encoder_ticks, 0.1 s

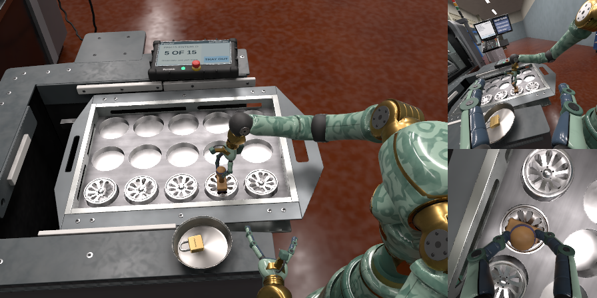R joints 31 41 -13 94 50 -87 79, 461 -275 80, 36 17 -92, 42 -91 0, 26, tips 0 -18 96, 0 18 96. L joints 38 28 -2 107 -62 87 -152, 369 95 316, -8 -99 -7, -94 10 -33, 83, tips 0 50 96, 0 -49 97. Torso joints 359. Camera 462 544 1057, -1 -68 -73, -100 5 -3
2401,2511,1900,3116,2619,1056,2944,26,0,-18,96,0,18,96,2476,2371,2029,3269,1339,3034,314,83,0,50,96,0,-49,97,359

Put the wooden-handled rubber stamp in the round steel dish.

2400,2511,1901,3116,2619,1056,2944,10,0,-9,93,0,4,92,2476,2371,2030,3269,1339,3034,314,83,0,50,96,0,-49,97,359
